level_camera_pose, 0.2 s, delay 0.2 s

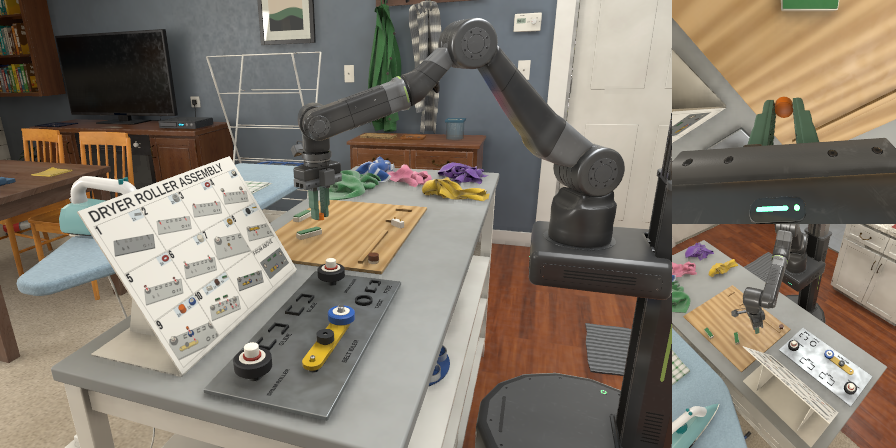R -53 376 1170, 0 100 1, 76 -1 66, 19. Base. Camera 484, -1 33 94, 100 4 0
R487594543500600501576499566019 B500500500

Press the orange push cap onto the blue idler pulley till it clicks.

R490594512500600500575500566000
